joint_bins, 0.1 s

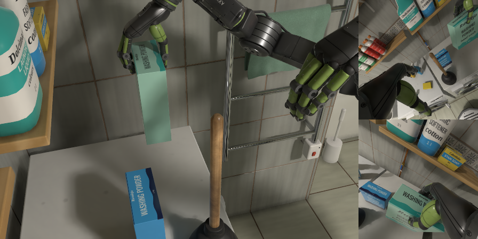R joints 106 41 -55 59 -108 97 -162, 594 -337 404, 0 17 -99, 100 -2 0, 55, tips 15 8 124, 20 78 125, 4 79 126, -12 79 122, -27 79 109. L joints 144 15 -81 85 106 -104 73, 362 2 495, 0 0 -100, -100 0 0, 96, tips 15 12 123, 21 -106 124, 4 -106 125, -13 -107 122, -28 -104 102. Torso joints 404. Camera 671 389 820, -15 -77 -62, -97 23 -5

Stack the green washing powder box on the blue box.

128 122 127 127 128 127 131 108 128 128 128 128 128 128 128 128 128 128 128 128 128 128 128 128 128 128 128 128 128 128 255 128 128 128 128 128 128 128 128 128 128 128 128 128 128 128 128
